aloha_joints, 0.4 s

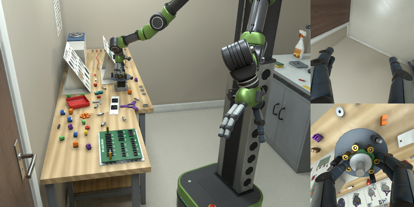R joints 44 37 30 -43 -71 -77, 439 -660 917, -1 -1 -100, 65 76 -1, 56, tips 0 -34 146, 12 39 147, -12 39 147. L joints 41 37 76 -30 -114 -46, 532 685 1185, 33 34 -88, -94 6 -33, 126, tips 0 75 145, 12 -74 147, -12 -74 147. Torso joints 843. Base. Camera 1101 1259 1654, -39 -81 -43, -90 43 1
[0.716, 0.637, 1.335, -0.523, -1.986, -0.804, 1.00, 0.000, 0.075, 0.145, 0.012, -0.074, 0.147, -0.012, -0.074, 0.147, 0.762, 0.645, 0.529, -0.754, -1.235, -1.345, 0.45, 0.000, -0.034, 0.146, 0.012, 0.039, 0.147, -0.012, 0.039, 0.147, 0.843, 0.000, 0.000, 0.000]

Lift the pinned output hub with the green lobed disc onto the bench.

[0.716, 0.639, 1.332, -0.523, -1.985, -0.803, 1.00, 0.000, 0.075, 0.145, 0.012, -0.074, 0.147, -0.012, -0.074, 0.147, 0.761, 0.647, 0.524, -0.754, -1.234, -1.343, 0.32, 0.000, -0.028, 0.146, 0.012, 0.040, 0.147, -0.012, 0.040, 0.147, 0.843, 0.000, 0.000, 0.000]
